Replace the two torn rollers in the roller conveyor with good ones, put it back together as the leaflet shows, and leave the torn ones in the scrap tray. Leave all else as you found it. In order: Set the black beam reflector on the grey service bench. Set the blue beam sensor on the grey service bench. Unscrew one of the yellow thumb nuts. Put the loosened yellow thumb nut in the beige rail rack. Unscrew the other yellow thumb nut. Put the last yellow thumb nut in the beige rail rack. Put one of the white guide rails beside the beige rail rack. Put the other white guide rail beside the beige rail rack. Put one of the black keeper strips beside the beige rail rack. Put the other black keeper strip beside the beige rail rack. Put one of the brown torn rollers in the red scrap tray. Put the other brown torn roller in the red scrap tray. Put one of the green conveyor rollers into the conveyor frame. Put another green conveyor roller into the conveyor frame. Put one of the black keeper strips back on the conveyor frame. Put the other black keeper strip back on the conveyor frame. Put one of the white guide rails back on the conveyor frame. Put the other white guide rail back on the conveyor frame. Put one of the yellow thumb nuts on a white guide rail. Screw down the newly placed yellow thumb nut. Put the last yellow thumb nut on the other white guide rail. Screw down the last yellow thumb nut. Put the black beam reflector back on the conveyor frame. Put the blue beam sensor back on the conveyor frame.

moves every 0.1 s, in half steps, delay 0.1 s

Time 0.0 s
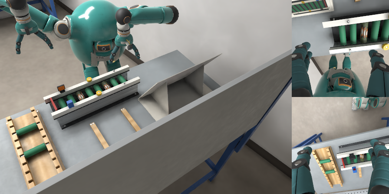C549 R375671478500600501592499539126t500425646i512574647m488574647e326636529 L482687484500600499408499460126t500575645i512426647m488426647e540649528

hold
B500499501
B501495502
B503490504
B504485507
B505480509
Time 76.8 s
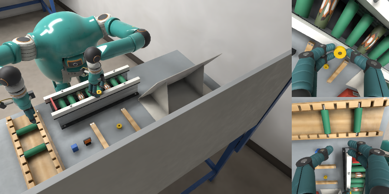C549 R389698396500600500444500583032t500475645i512524646m488524646e321660422 L451712446500600500553500585022t500521646i512481647m488481647e503667498

L500500500t500485495i500507497m500507497
Lt500481494i500509496m500509496
L499500498500490500500t500480492i500511495m500512495
L499498498500448500500t500479491i500513495m500514494
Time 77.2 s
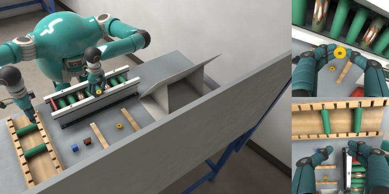C549 R389698396500600500444500583032t500475645i512524646m488524646e321660422 L451712446500600500562500579019t500519645i512484646m488483646e503667498

L499496498500404500500i500513495m500515494e500480506
L499496498500384500500t500479491
L501496497499380498500
L501496497499380498500
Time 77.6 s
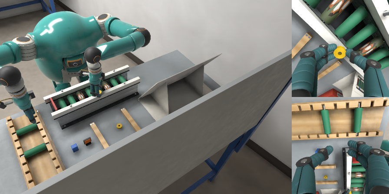C549 R389698396500600500444500583032t500475645i512524646m488524646e321659422 L451712446500600500507500600018t500518645i512485645m488483646e503664499

L501496497499380498500e496476506
L502496499499380498500
L502496499499382498500
L502496499500382500500
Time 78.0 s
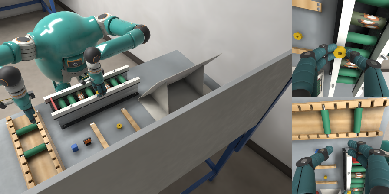C549 R389698396500600500444500583032t500475645i512524646m488524646e321659422 L451712446500600500427500568018t500518645i512484645m488483646e503660499

L503496501500380500500e499478509
L503496501499380498500
L503496501499380498500
L501496502499380498500e495472510
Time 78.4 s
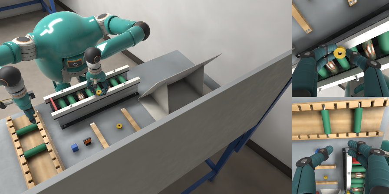C549 R389698396500600500444500583032t500475645i512524646m488524646e321659422 L451712446500600500401500485018t500518645i512484645m488483646e502656501

L501496502501382497500
L501496504502382499500
L501496504500382500500
L499496503499382498500e491470510
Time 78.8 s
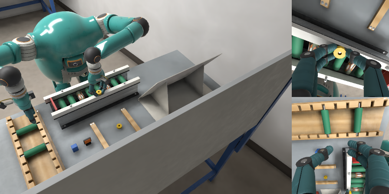C549 R389698396500600500444500583032t500475645i512524646m488524646e321659422 L451712446500600500450500413018t500518645i512484645m488483646e501652502

L499496503501382497500
L499496503502382499500
L499496503500382500500
L499496503499382498500e485466510
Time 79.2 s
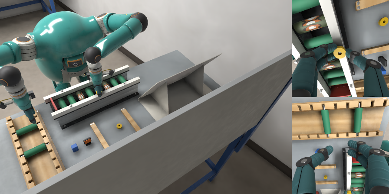C549 R389698396500600500444500583032t500475645i512524646m488524646e321659422 L451712446500600500537500407018t500518645i512484645m488483646e499646503

L498494501500380500500
L498494501500380500500
L500498500502382499500
L500498500502382499500
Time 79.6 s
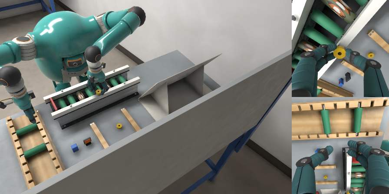C549 R389698396500600500444500583032t500475645i512524646m488524646e321659422 L451711446500600500596500471018t500518645i512484645m488483646e495640505

L500496500499390498500e476468509
L500492500499432498500
L499488498500476500500
L499484498
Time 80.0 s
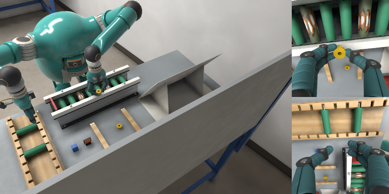C549 R389698396500600500444500583032t500475645i512524646m488524646e321659422 L451710446500600500590500543018t500518645i512484645m488483646e491634507

L500482500
L500488500
L500496500
hold
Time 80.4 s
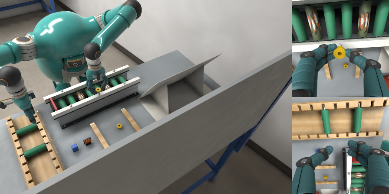C549 R389698396500600500444500583032t500475645i512524646m488524646e321659422 L451707446500600500590500544017t500518645i512484645m488483646e491633507

hold
L505494490500512500500
L512490474500528500500
L519506453500550500500
L526528433500568500500
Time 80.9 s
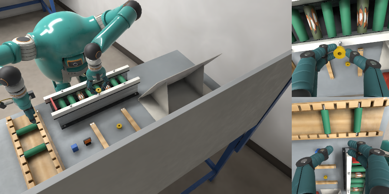C549 R389698396500600500444500583032t500475645i512524646m488524646e321659422 L452705444500600500594500535017t500518645i512484645m488483646e491634506

L531546422500580500500
L533556417498586501500
L533564417498588501500
L532566420498586501500
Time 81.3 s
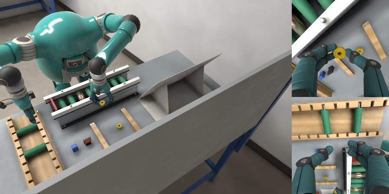C549 R389698396500600500444500583032t500475645i512524646m488524646e321659422 L459714427500600500598500478018t500518645i512484645m488483646e489648495

L529568423498582501500
L525568429497574499500
L519560448497554499500
L512550470497534499500
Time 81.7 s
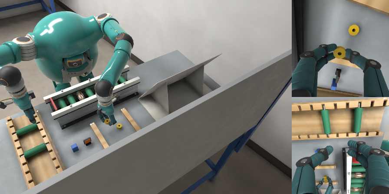C549 R389698396500600500444500583032t500475645i512524646m488524646e321659422 L466731409500600501564501423017t500518645i512484645m488483646e478670482

L505542485497516499500
L500534494t500484493i500509497m500512496
L499518498t500495498i500503499m500504499
L500506500t500501500i500499500m500499500
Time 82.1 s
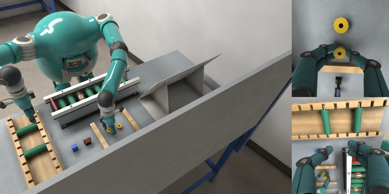C549 R389698396500600500444500583032t500475645i512524646m488524646e321659422 L467739407500600500556500417018t500518645i512484645m488483646e476675480

Lt500502500i500498500m500498500
Lt500503500i500497500m500497500
Lt500504500i500496500m500496500
Lt500507500i500494500m500494500
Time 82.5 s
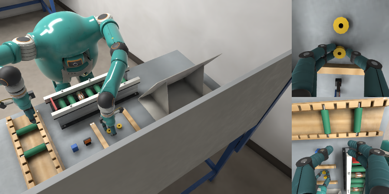C549 R389698396500600500444500583032t500475645i512524646m488524646e321659422 L467740407500600500556500417023t500521645i512481646m488480646e476675481

Lt500505500i500494500m500496500
Lm500497500
Li500498501
hold
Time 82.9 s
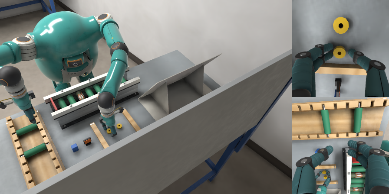C549 R389698396500600500444500583032t500475645i512524646m488524646e321659422 L467740407500600500556500417035t500527645i512475646m488475647e476675481

hold
R519502516 L503476503
R542506533501500502500 L508452510
R566508552 L526438535
R583512568503500501500 L544436562e584428554
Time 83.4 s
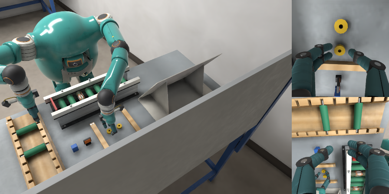C549 R393699400500600500444500583032t500475645i512524646m488524646e324659421 L468734408500600500556500417036t500527645i512474647m488474647e478671482

R592514575 L558436581
R592514577503500501500 L563444590
R592514577 L564452592
R594514576504500500500e593492493 L566456591
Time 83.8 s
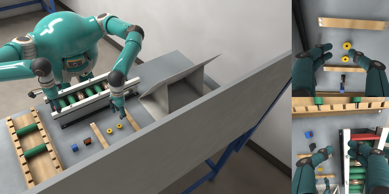C549 R415702417498600502444498583032t500475645i512524646m488524646e345659415 L481720426501600499556499417036t500527645i512474647m488474647e502655501

R594514576 L567458595503500501500
R594512574503500501500 L567460595
R594512574 L567462595
R589514574502500499500 L567464595e542482597
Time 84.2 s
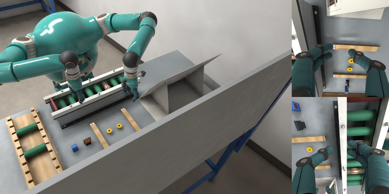C549 R433705432497600503445496583032t500475645i512524646m488524646e362658416 L494712444500600499556499417036t500527645i512475647m488474647e513650517

R577512565502500499500 L567466595e534484598
R561508550502500499500 L566466593
R533506526 L566470593
R509502507 L566470591
